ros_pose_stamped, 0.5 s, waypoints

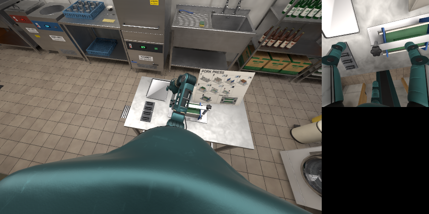R 556 -12 205, 0 0 -100, -68 -74 0, 148, tips 0 -84 152, 73 42 153, -73 42 153. Base. Camera 94 11 865, 47 8 -88, 17 -99 0
pose: {position: {x: 0.5563, y: -0.0115, z: 0.2054}, orientation: {x: -0.932, y: 0.363, z: 0.000, w: 0.002}}
gripper: {position: 0.1478}
thumb: {thumb_x: 0.0000, thumb_y: -0.0841, thumb_z: 0.1523}
index: {index_x: 0.0734, index_y: 0.0424, index_z: 0.1527}
middle: {middle_x: -0.0733, middle_y: 0.0423, middle_z: 0.1529}
base: {forward: 0.0000, left: 0.0000, turn_left: 0.000}

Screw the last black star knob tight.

pose: {position: {x: 0.5186, y: 0.0541, z: 0.2463}, orientation: {x: -0.932, y: 0.363, z: 0.003, w: 0.002}}
thumb: {thumb_x: 0.0000, thumb_y: -0.0840, thumb_z: 0.1523}
index: {index_x: 0.0733, index_y: 0.0423, index_z: 0.1528}
middle: {middle_x: -0.0731, middle_y: 0.0426, middle_z: 0.1530}
base: {forward: -0.0001, left: 0.0000, turn_left: 0.000}
